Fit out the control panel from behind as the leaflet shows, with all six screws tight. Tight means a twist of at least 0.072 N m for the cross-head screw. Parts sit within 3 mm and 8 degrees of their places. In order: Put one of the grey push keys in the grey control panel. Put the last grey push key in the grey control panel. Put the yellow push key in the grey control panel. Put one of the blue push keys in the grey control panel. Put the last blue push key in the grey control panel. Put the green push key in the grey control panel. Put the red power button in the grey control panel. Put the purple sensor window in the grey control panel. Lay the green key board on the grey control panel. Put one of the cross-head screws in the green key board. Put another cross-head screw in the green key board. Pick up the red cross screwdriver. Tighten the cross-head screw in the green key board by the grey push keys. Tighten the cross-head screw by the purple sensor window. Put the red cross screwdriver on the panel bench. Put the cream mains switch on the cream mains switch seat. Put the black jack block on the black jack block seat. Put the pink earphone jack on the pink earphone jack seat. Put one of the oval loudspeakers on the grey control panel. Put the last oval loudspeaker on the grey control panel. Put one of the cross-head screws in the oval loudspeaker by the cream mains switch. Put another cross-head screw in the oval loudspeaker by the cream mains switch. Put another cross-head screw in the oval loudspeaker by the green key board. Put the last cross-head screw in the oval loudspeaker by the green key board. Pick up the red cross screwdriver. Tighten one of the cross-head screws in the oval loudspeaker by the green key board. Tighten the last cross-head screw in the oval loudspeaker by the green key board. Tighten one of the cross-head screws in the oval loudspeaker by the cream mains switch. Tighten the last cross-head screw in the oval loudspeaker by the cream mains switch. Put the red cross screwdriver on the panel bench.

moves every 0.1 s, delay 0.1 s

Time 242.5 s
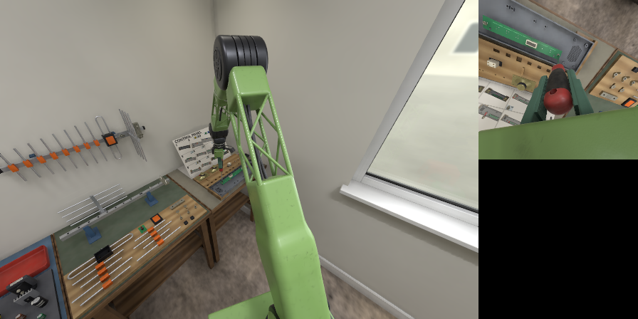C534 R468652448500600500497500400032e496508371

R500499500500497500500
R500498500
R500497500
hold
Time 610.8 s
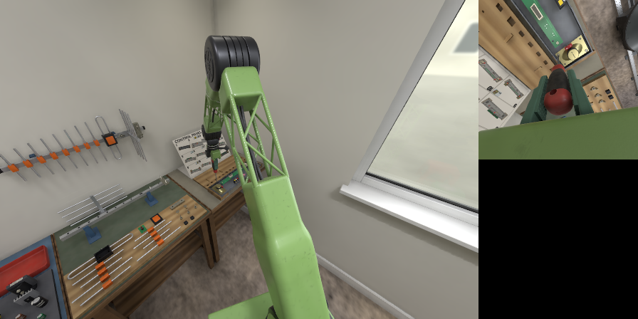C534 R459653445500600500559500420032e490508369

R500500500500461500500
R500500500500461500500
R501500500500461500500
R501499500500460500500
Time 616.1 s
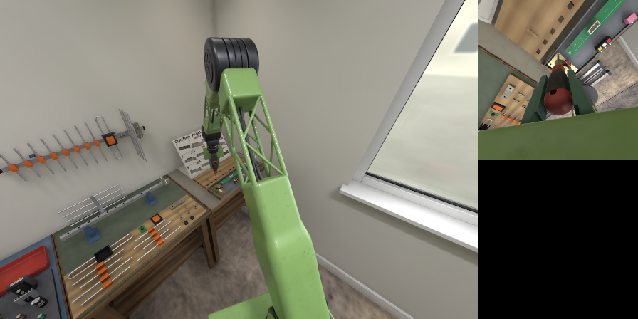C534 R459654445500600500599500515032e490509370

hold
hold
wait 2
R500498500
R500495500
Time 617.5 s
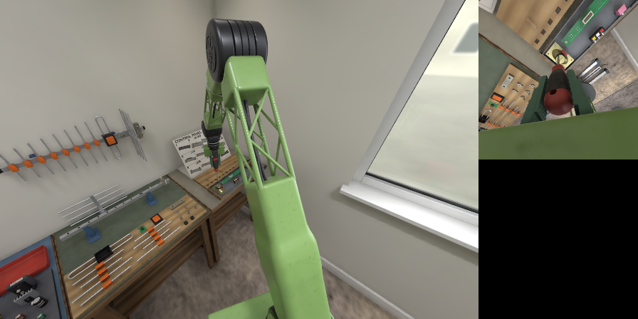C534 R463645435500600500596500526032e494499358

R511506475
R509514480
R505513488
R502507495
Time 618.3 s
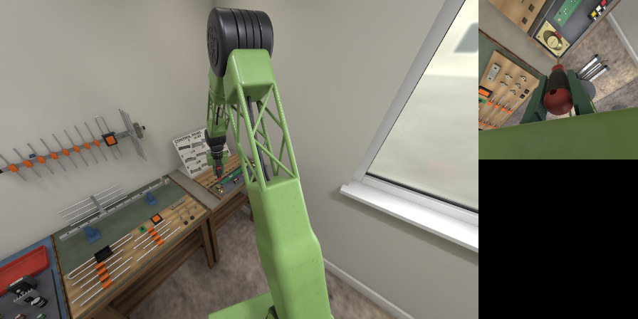C534 R467651424500600500596500526032e495498357

R500500500
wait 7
R500499500
hold
R500499500
hold
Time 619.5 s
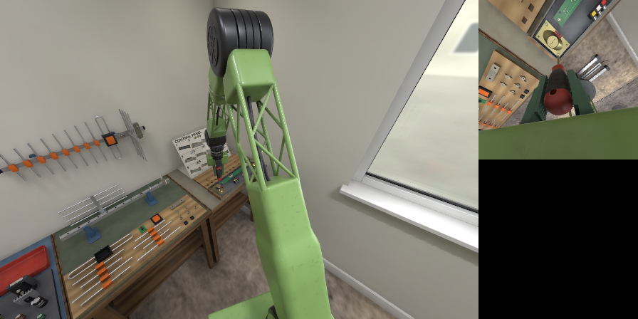C534 R467651424500600500596500526032e495498357

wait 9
R500500500
R500501500
hold
R500501500
R500502500
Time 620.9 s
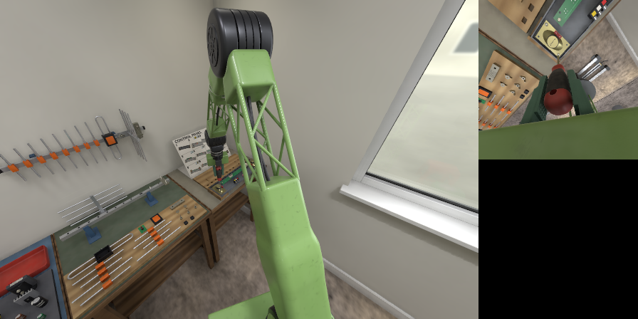C534 R467651424500600500596500526032e495498357

hold
R500501500
R500501500
hold
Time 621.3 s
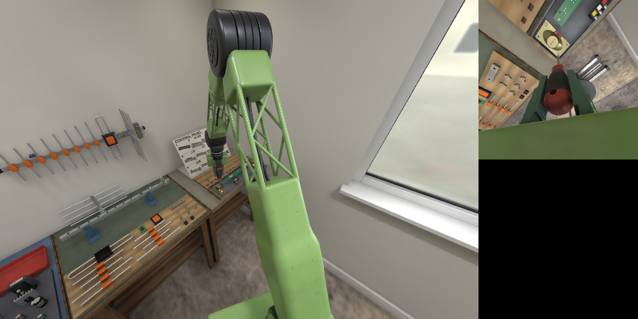C534 R467652424500600500596500526032e495499358

R500501500
R500501500
R500502500
hold
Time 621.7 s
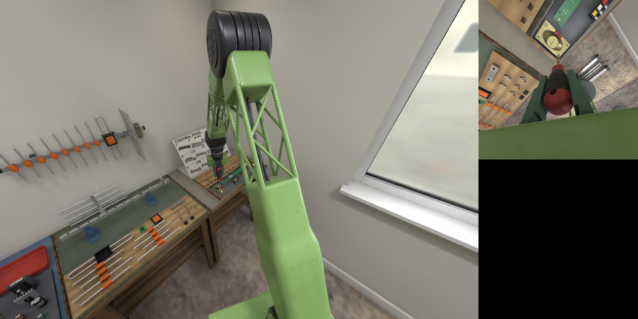C534 R467653424500600500596500526032e495499358

R500501500
R500501500
R500501500
R500501500
hold
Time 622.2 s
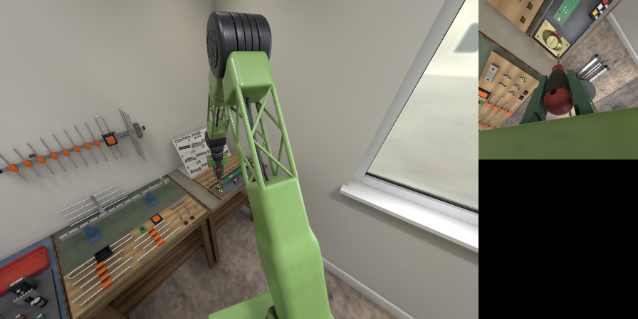C534 R467653424501600500596499526032e494499358

R501501501500500501500
R500500500500500500500
hold
hold
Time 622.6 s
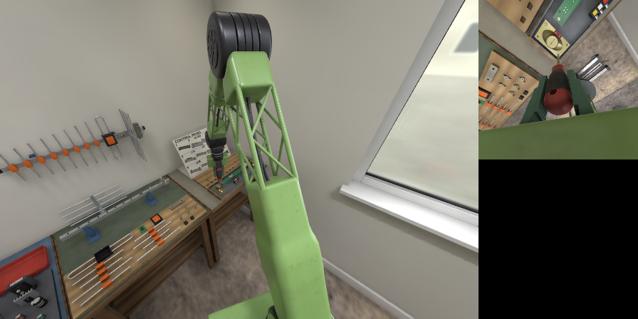C534 R467653424501600500596499526032e495499358

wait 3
R500501500
hold
hold
R500502500
hold
hold
R500501499
hold
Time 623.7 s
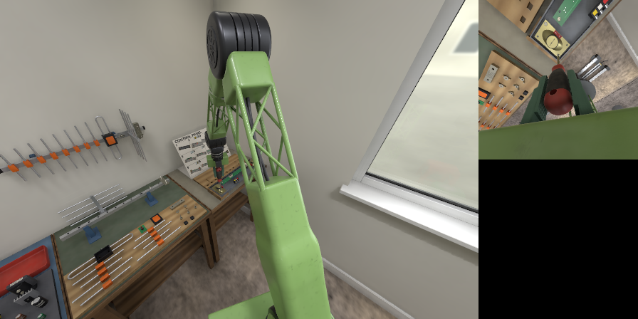C534 R467653424501600500596499526032e494499358

hold
R500502500
hold
R500501501
hold
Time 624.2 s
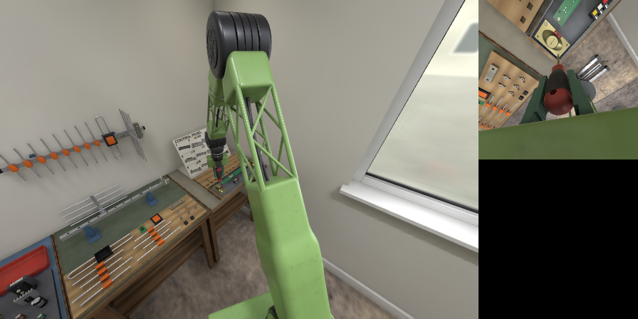C534 R467653424501600500596499526032e494499358

R500502501
hold
hold
R500501500
hold
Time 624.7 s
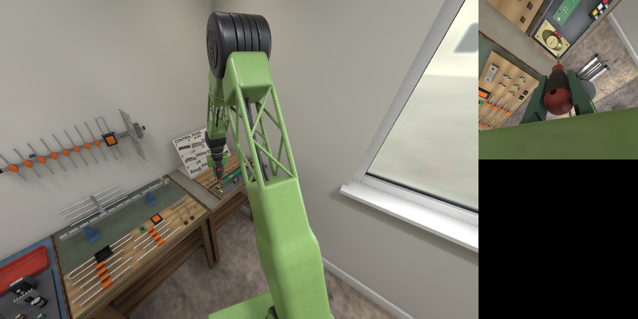C534 R467653424501600500596499526032e494499358

hold
R500502500
hold
R499501500
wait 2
R500502500
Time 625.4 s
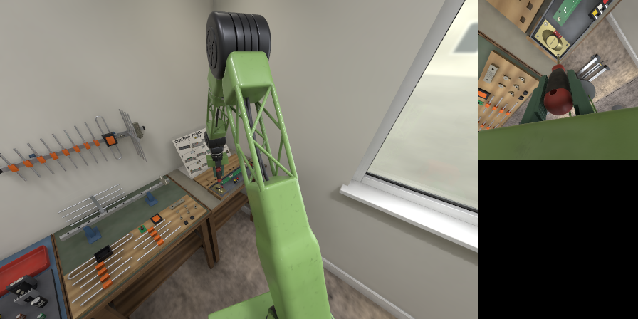C534 R467653424501600500596499526032e494499358

hold
hold
R501501500
hold
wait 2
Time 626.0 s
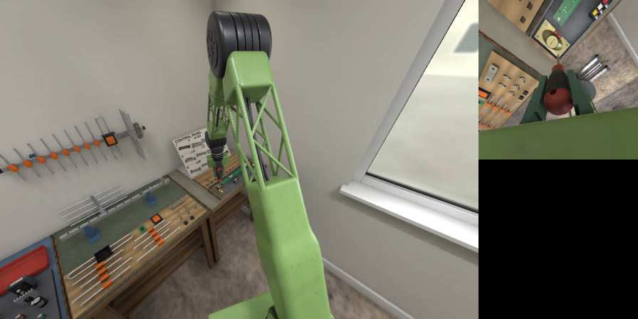C534 R467653424500600500597500526032e495499358

R500502500
hold
hold
R500501500
hold
hold
R500502500
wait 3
R500499500
hold
R500498500
R501497501500500501500
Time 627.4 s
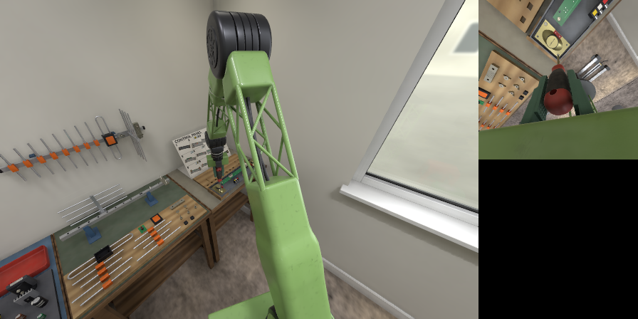C534 R467653424501600500596499526032e495499358

hold
hold
hold
hold
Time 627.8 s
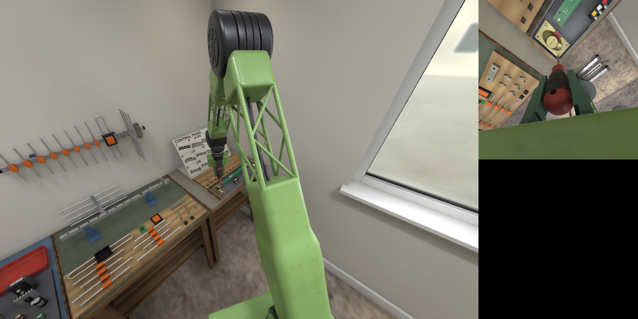C534 R468652424500600500596500526032e495499358

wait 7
R500501500
R500502500
R500502500
R500502500
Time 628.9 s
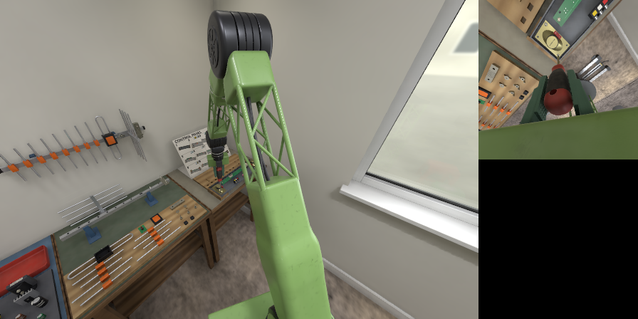C534 R468653424500600500596500526032e495499358

R499502500
R499502500
hold
R500500500
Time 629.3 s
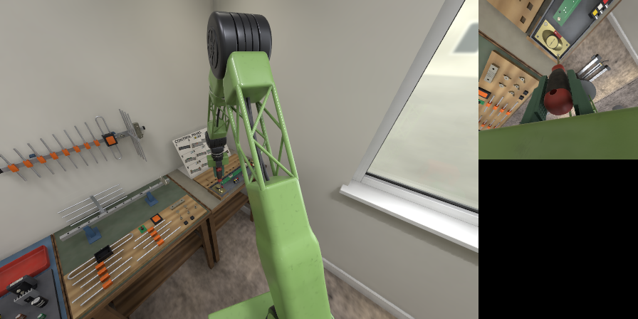C534 R467653424500600500597500526032e495499358

hold
R500500500500500500500
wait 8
R500501500
hold
R500502500
R500502500500502500500
R500502500500505500500
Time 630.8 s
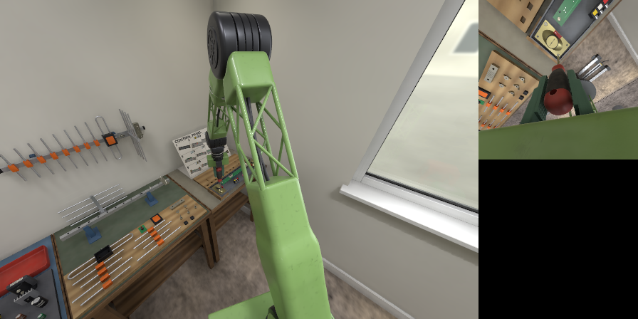C534 R467653424500600500597500525032e495499359

R500501500500507500500
R500501500500508500500
R500502500500508500500
R500502500500508500500
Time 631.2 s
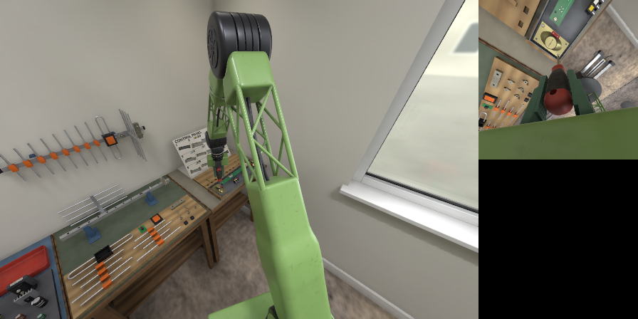C534 R467653424500600500599500514032e495499359

R500502500500508500500
R500501500500508500500
R500501500500508500500
R500502500500508500500
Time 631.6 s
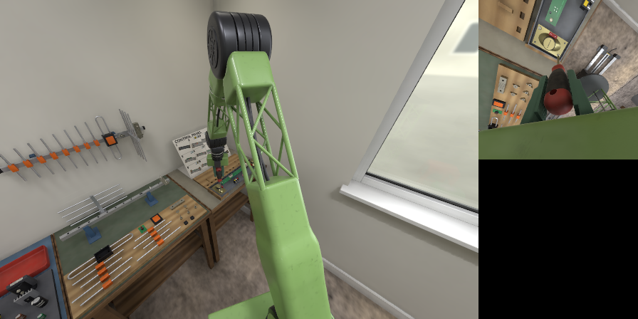C534 R467653424500600500600500502032e495499358

R500502500500508500500
R500501500500508500500
R500501500500508500500
R500502500500508500500
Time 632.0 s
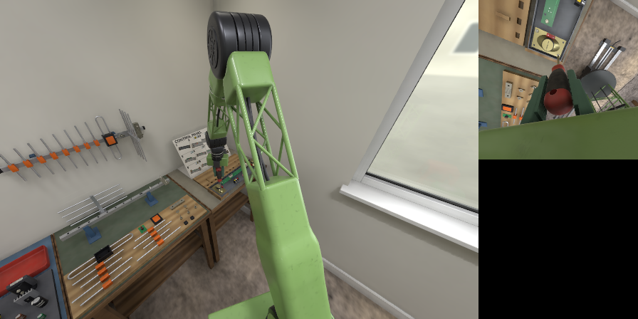C534 R467653424500600500600500491032e495499358

R500502500500508500500
R500501500500508500500
R500501500500508500500
R500502500500508500500
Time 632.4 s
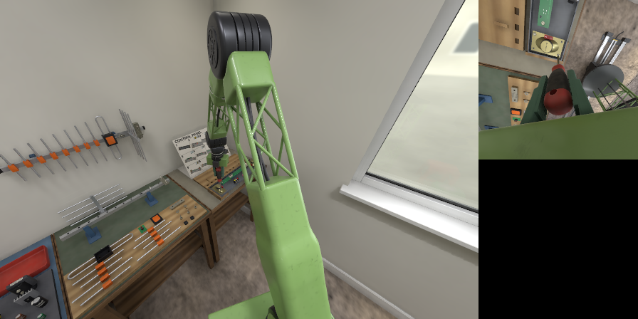C534 R468653424500600500597500477032e495499358

R500502500500508500500
R500501500500508500500
R500501500500508500500
R500502500500508500500
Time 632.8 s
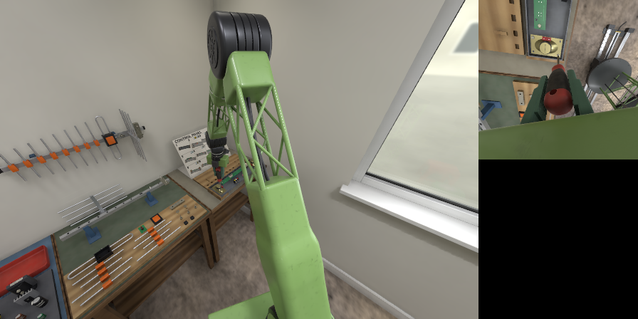C534 R468653424500600500594500466032e495499358

R500502500500508500500
R500501500500508500500
R500501500500508500500
R500502500500508500500
